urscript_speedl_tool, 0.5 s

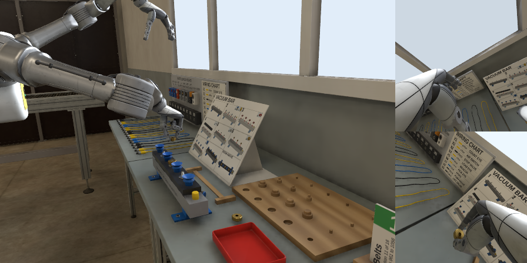R -119 317 1193, 1 100 0, 76 -1 65, 12, tips 15 31 134, 16 69 136, 7 48 68, -11 46 61. L -159 -91 1339, 0 100 0, -84 0 -54, 104, tips 9 10 133, 25 -112 135, 6 -113 135, -11 -113 131. Camera 415, -1 24 97, 100 5 0

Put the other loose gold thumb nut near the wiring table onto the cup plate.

speedl(in_tool([-0.110, -0.127, -0.072, 0.01, 0.00, -0.56]), a=5) # right
rq_move(255) # right
set_thumb([0.000, 0.000, 0.000]) # right
set_index([0.000, 0.000, 0.000]) # right
set_middle([0.000, 0.000, 0.000]) # right
set_ring([0.000, 0.000, 0.000]) # right
speedl(in_tool([0.000, 0.000, 0.000, 0.00, 0.00, 0.00]), a=5) # left
rq_move(0) # left
set_thumb([0.000, 0.000, 0.000]) # left
set_index([0.000, 0.000, 0.000]) # left
set_middle([0.000, 0.000, 0.000]) # left
set_ring([0.000, 0.000, 0.000]) # left
